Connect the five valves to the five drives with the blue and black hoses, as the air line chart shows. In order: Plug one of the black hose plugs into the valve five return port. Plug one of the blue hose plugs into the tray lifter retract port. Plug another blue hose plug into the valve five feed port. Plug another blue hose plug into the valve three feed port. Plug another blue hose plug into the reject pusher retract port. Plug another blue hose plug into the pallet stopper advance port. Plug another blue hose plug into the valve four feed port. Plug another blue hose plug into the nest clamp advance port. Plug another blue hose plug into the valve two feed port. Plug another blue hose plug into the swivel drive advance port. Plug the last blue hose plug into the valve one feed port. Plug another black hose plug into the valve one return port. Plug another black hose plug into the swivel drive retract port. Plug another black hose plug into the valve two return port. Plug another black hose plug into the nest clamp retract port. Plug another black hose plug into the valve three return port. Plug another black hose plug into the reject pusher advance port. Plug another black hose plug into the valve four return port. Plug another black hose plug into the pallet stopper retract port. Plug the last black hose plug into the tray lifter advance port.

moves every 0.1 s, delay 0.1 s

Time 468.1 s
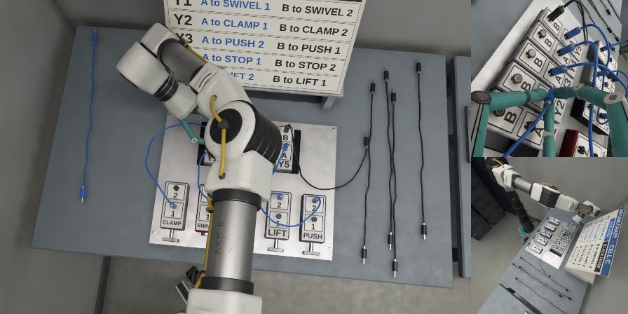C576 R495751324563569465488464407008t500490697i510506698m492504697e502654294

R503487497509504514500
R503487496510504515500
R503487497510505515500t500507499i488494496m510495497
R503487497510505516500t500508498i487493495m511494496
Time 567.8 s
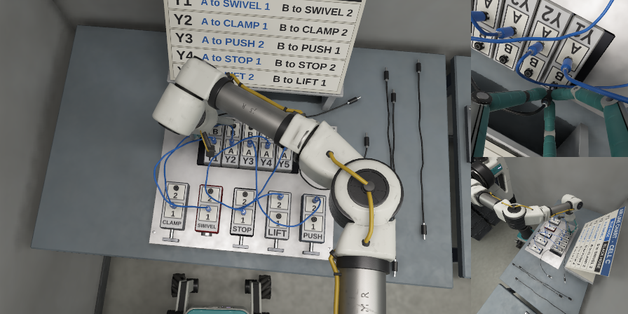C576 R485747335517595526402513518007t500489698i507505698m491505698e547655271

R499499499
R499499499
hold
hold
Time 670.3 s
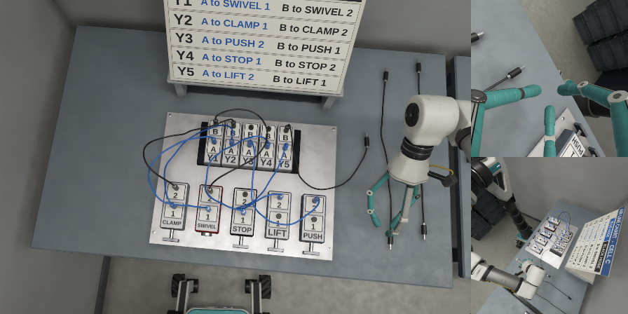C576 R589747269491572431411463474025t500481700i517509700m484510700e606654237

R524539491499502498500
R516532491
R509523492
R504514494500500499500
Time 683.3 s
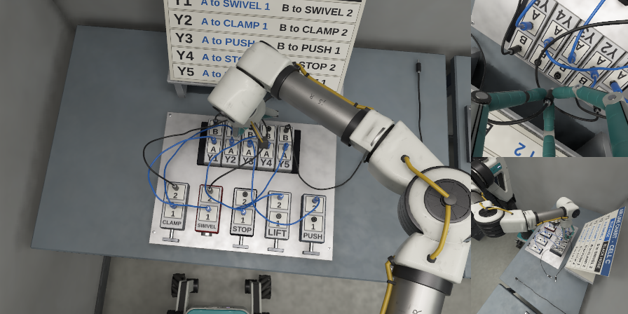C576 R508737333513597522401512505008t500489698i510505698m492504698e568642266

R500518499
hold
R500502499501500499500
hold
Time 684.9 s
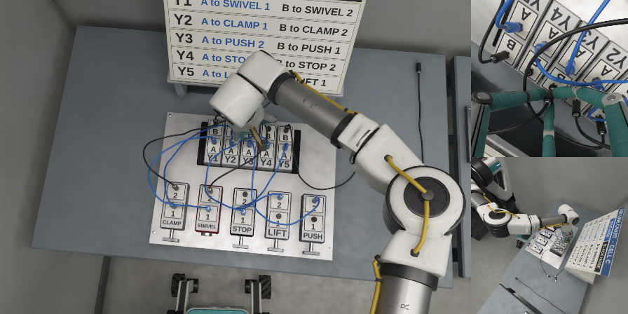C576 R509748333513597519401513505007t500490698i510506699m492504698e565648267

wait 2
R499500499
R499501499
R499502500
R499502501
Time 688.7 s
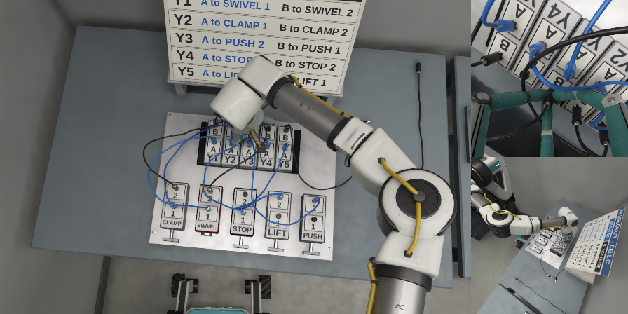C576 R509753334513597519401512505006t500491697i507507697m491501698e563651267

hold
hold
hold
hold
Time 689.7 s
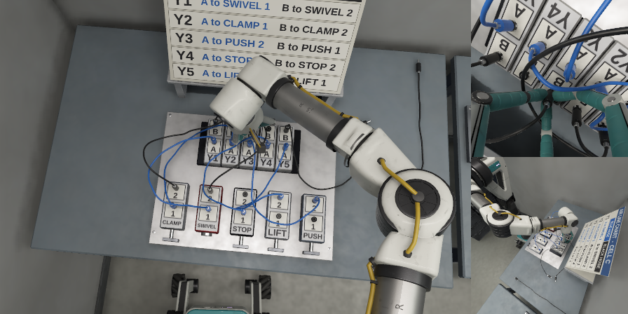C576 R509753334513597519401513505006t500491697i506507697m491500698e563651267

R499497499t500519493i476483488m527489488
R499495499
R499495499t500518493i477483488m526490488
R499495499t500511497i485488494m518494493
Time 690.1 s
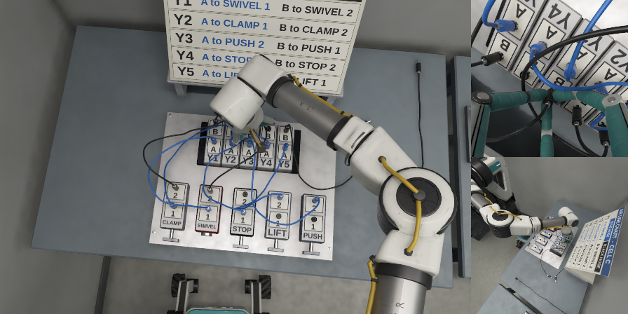C576 R509753334513597518401513505006t500491697i507507698m490501698e563651267

Rt500513496i482487492m521492492
Rt500515494i479485490m523491490
R499496499500500500500t500518493i476483488m526489488
hold
hold
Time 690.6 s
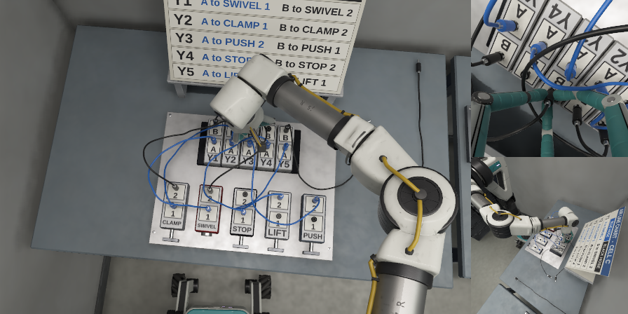C576 R509752334513597518401513505006t500491698i507507699m491502699e564650267

R498497499t500515494i479485489m523491489
R498498499t500507498i489491495m513497495
Rt500495501i504499500m498505500
Rt500491502i508502501m494507501
Rt500491502i509502501m493508501
Rt500493501m493506501
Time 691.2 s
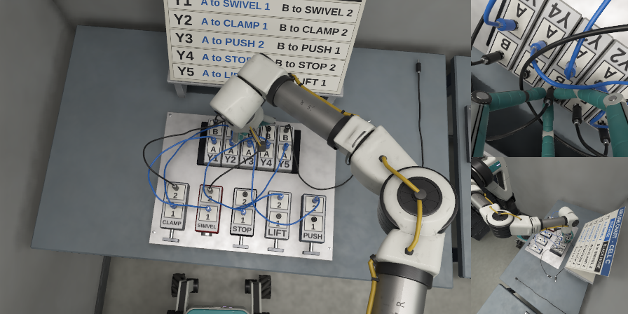C576 R508752334513597518401512505014t500486699i511508699m489505699e564650267

Rt500495500i502501500m495504500
R500498499t500497500m497503500
R499493499i499500500
R499486499t500504499i495497499m504498499
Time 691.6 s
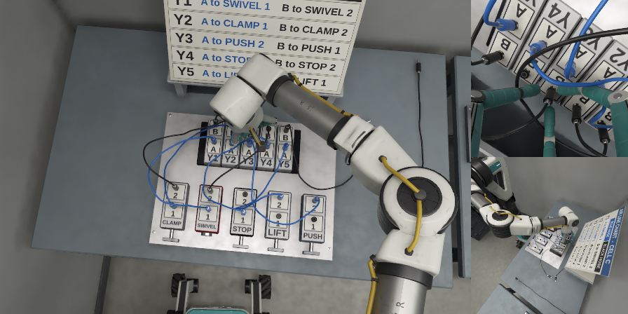C576 R508752334513597518401512505027t500479700i517510699m482510699e564650267

R499480498t500511497i487493496m513492496
R499475498t500516494i481489492m520488492
R499467497500499500500t500497502i505503502m496502502
R500459496500498500500i513507504m489506504
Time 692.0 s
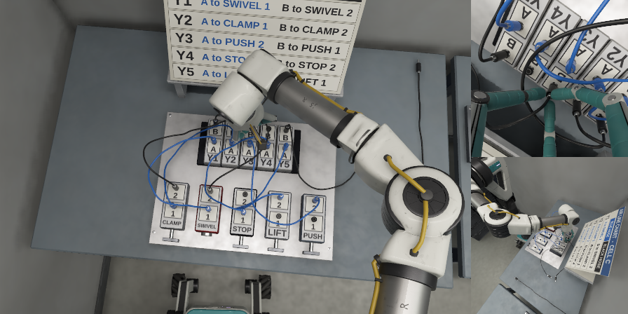C576 R509747334513597518401512505001t500491696i505503696m494504695e565648267

R500452494500496500500t500491503i513507504m488506504
R501454492499493500500t500498500i504502501m496502501
R502460493496491501500m499500500
R504467494494489502500i499499500m501499500
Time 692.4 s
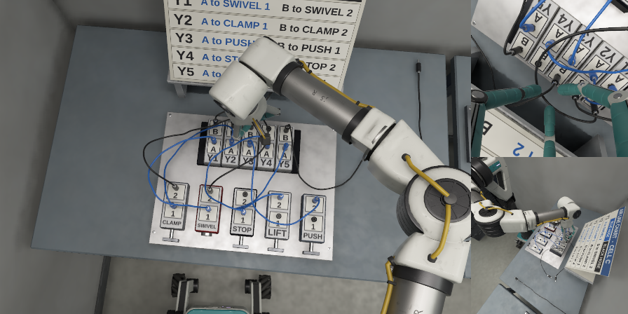C576 R509732332512597519401512501026t500481700i517510700m483510700e569640265

R505473494492487503500
R505478494491485504500i499500500
R505481494490484504500
R505482494490485504500
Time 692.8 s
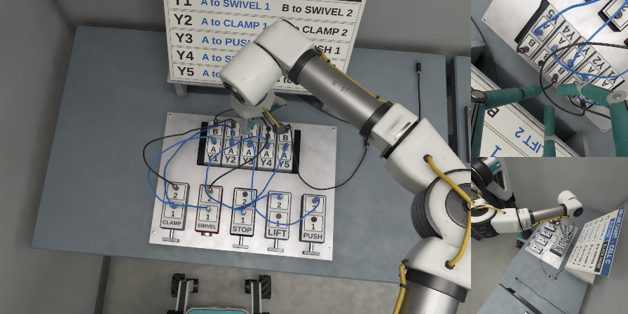C576 R510723330507599512401508485024t500481700i516509700m484509700e572637264

R504484495490486503500
R504486495491488503500
R502489496493490503500
R502491496495492502500
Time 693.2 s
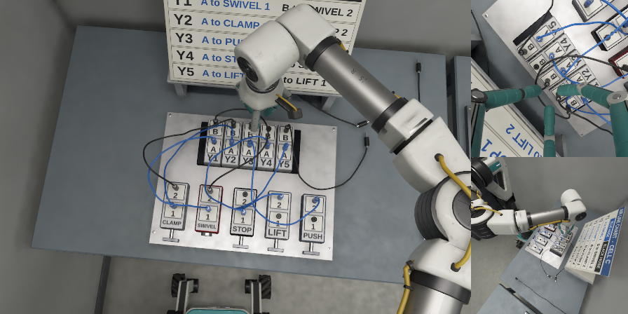C576 R512718328501600501405501468024t500481700i516509700m484509700e573637263

hold
hold
hold
hold
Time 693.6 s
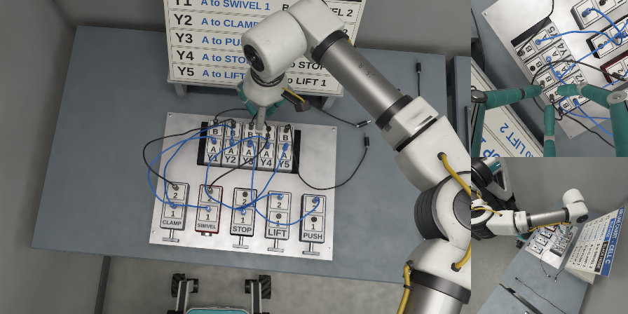C576 R512716327499600497408498462024t500481700i516509700m484509700e573637263

R502498497499496500500
R505498496498492499500
R510497494497486499500
R513496493497482499500e503496498
R515495493496479499500
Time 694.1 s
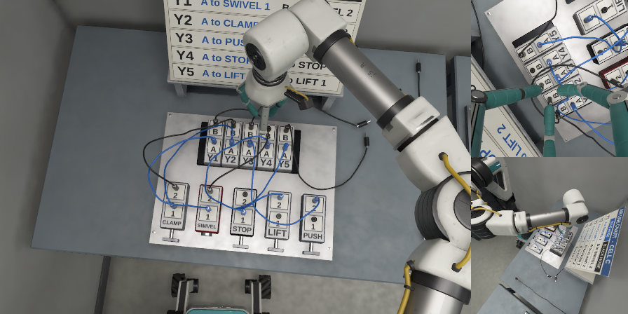C576 R514715326500600495411498454024t500481700i516509700m484509700e573637263

R517495493496478498500
R517494493496478498500
R518496493496478498500
R517496492495477498500
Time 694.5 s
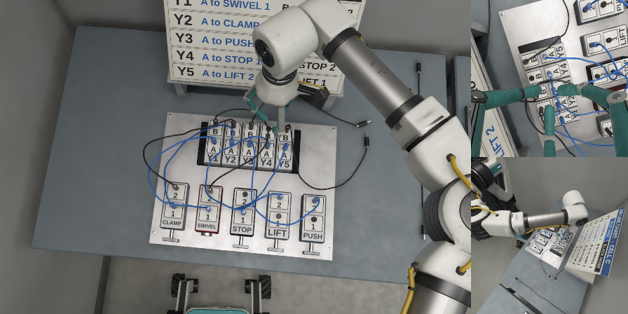C576 R520714324504600491425497434024t500481700i516509700m484509700e575635262

R517496492495477498500
R516496492495477498500
R516496492496478499500t500499500i501500500m499501500
R517497493496478498500
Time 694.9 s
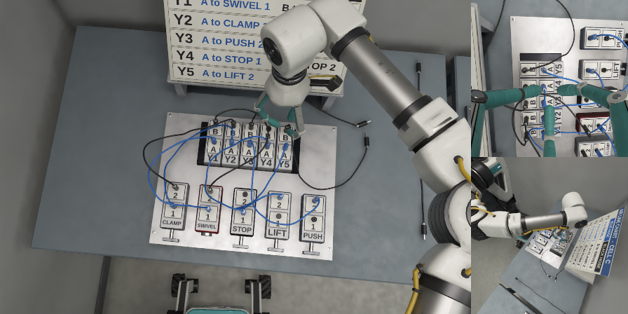C576 R527713321509599487446494416024t500481700i516509700m484509700e577635261

R518498494496478497500
R519501496496478496500
R519504498496478495500
R520507499496478493500
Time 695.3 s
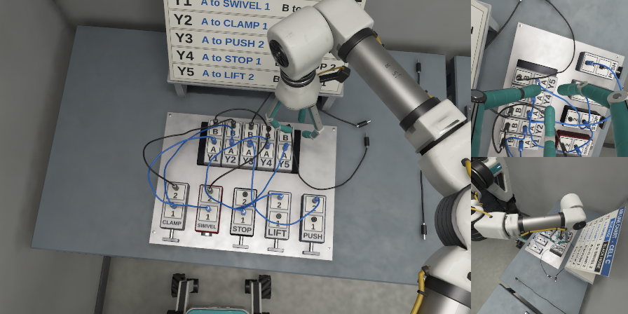C576 R534713319515598485469490405026t500480700i517509700m483510700e578634260

R521509500496478492500
R521510501497479492500
R522510501497479492500
R522509500497479492500
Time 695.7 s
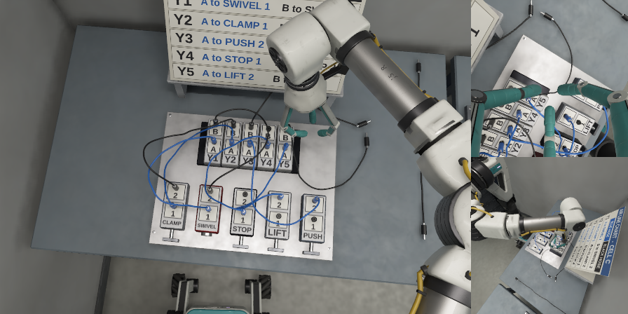C576 R542716320526595486494487401026t500480700i517509700m483510700e578634260

R522508500497479492500
R522508500497478492500
R522509500497478492500
R522509500497479492500e506497497
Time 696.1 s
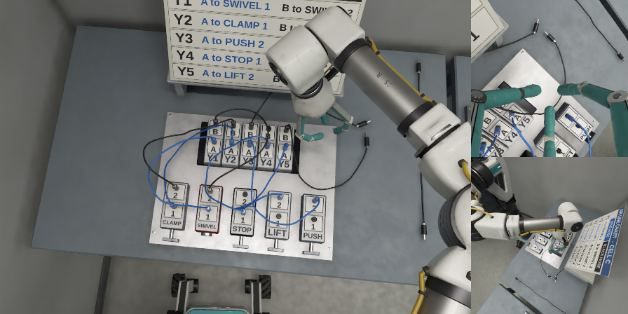C576 R551719321538592491517483403026t500480700i517509700m483510700e579634260

R522510500497479492500
R523513501498479492500
R523519502499479491500
R524523504501479491500
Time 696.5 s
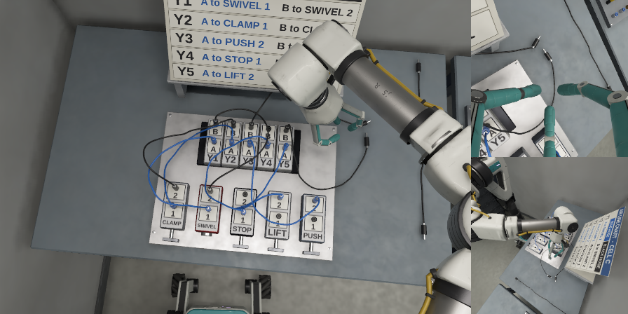C576 R559723322548588499539477411026t500480700i517509700m483510700e581633259

R524527506503479491500
R525530507504479491500
R526532508505479491500
R526533509505479491500
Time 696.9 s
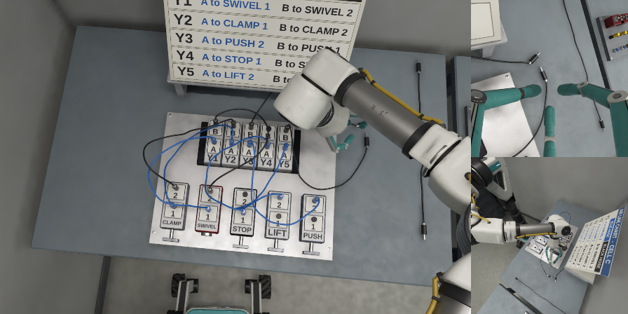C576 R569732325555582513557474422026t500480700i517509700m483510700e585635256

R525535510505480492500
R523538513505483493500
R521542517506487494500
R516543519506491496500
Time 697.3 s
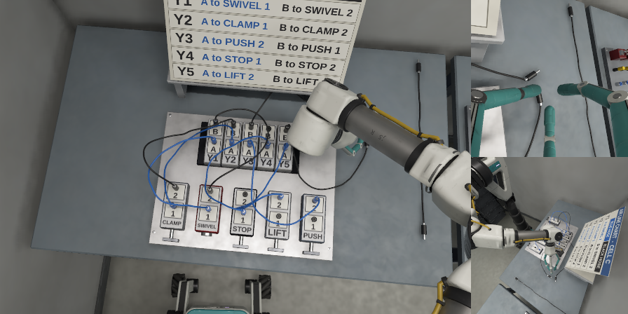C576 R578743330558575531571471436026t500480700i517509700m483510700e588639254

R512541518505494497500e489525507
R507533515
R503524511503498499500
R501514506
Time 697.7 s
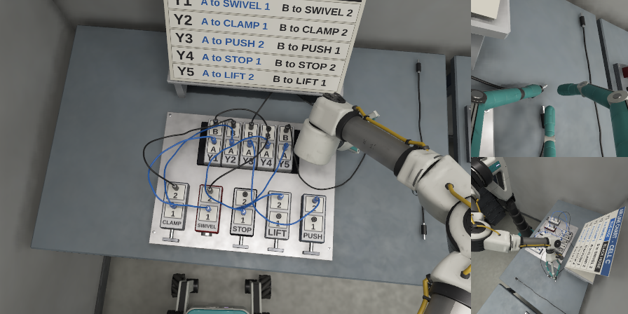C576 R583758337558571540575472440026t500480700i517509700m483510700e585647256

hold
hold
hold
hold
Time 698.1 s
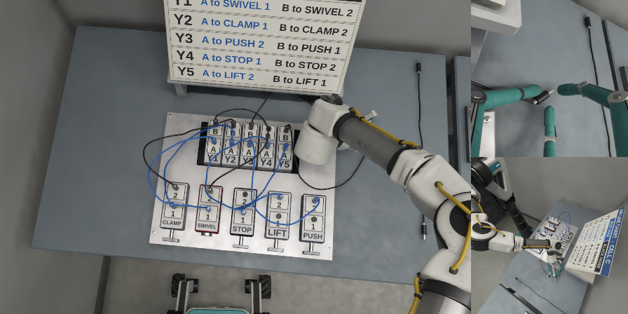C576 R584761339558570541575472440026t500480700i517509700m483510700e583650257

R502505500500498500500t500503499i496498499m504498499
R504510502500497500500t500506499i493496498m507496498
R504513502500496500500t500501499i498499499m502499499
R502511501t500504499i495497499m504497499
R500509500500498500500t500499501i502502501m498501501
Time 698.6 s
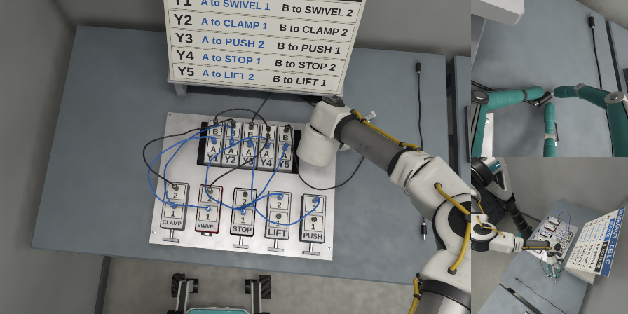C576 R585764340557570543577472443016t500485699i512507698m488507698e584652257

R499507499i501501501m500500501
R499505499t500499500i499499500m501499500
Rt500504499i493496498m505496499
R499503498i493496498
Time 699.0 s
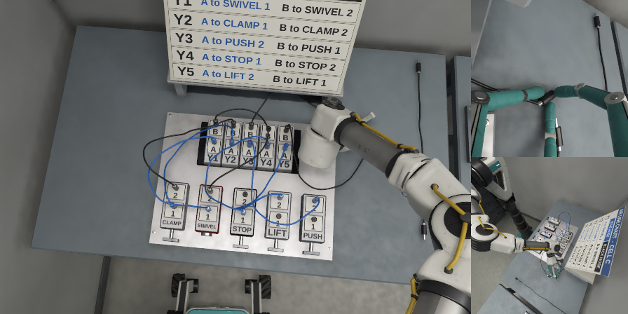C576 R585767340556570544578473444015t500485699i512507699m489508699e583653257

Rm504496499
Rt500503499i497498499
hold
hold
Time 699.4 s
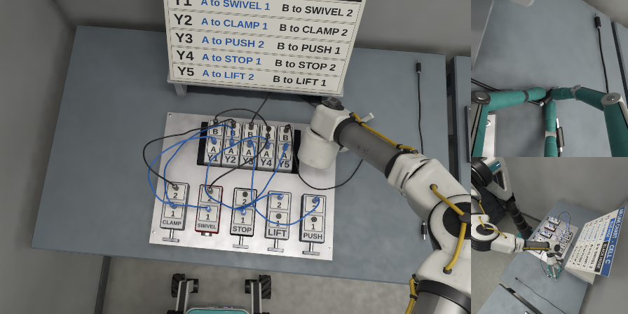C576 R585767341556570544578473444009t500487698i508504698m491507699e583654257

hold
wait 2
R500500497
R499498497
R499494497
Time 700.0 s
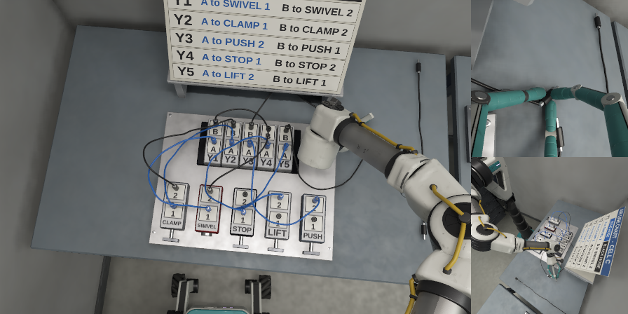C576 R585767340556570544578473444009t500487698i508504698m491507699e583654257

R499490497
R497485493498502500500t500501500i498500500m502495498
R496482488496506500500i501502501
R494479482493511500500m502496499
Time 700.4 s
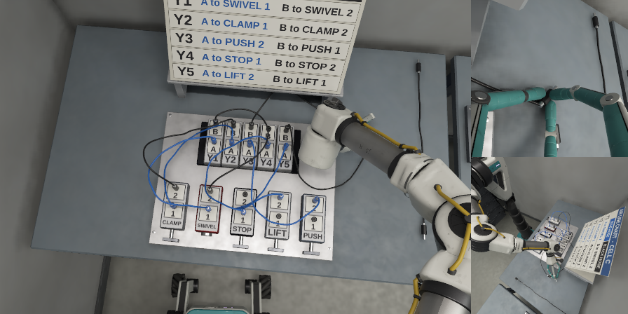C576 R585765339556571543578472444008t500487698i506503697m491507699e584652257

R492476478492515500500i500499500m502497499
R491474476493518501500
R491475476496519502500
R493477477498520502500
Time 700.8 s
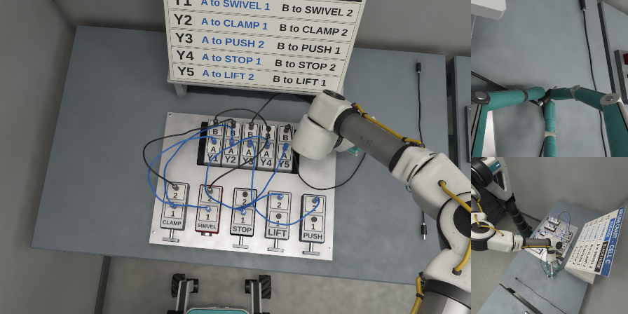C576 R583758332561574528569468435009t500486699i507504698m491506698e584648257

R495479477498521503500
R495479478499521503500
R495478478499521503500
R495479479499521503500
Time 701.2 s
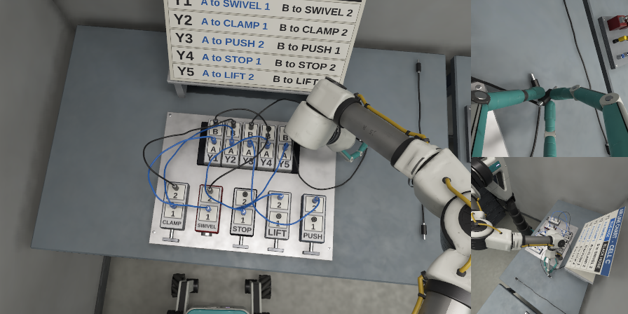C576 R581751323563576512553469421009t500486699i507503698m491506698e584646257

R495480480499521503500
R495485481499521502500
R494490483499521501500
R494494484499521500500
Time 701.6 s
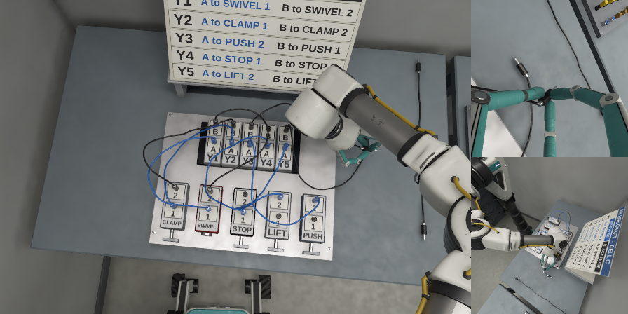C576 R580745316561579496533470411009t500486699i507503698m491506698e584645257

R494496486500522500500
R495497487500522500500
R496497487500521500500
R496496487500521500500
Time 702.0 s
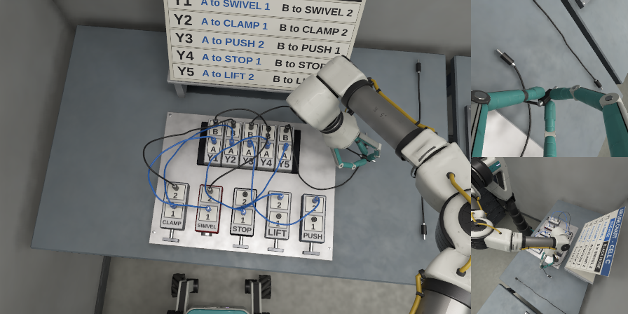C576 R578744310558579480510469405009t500486699i507503698m491506698e582647258

R495496486500521500500
R496496486500521499500
R496496486500521500500
R496496487500521500500
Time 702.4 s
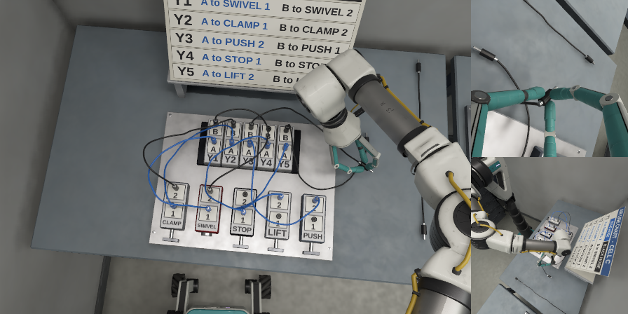C576 R577743305551579467486469406009t500486699i507503698m491506698e582649259

R496497487500521500500
R495498488499521499500
R494499489498521499500
R492501492498521499500t500503500i499500500m503498499
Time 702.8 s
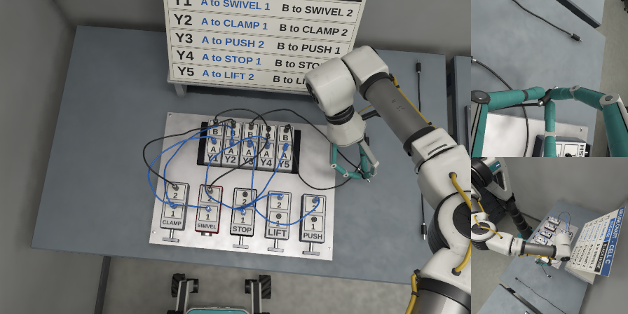C576 R575742300542579455463469412009t500486699i507503698m491506698e582651258

R490502494497520499500
R489503494497520499500
R489503494496520499500t500504499i498499500m504496499
R490503493496521499500
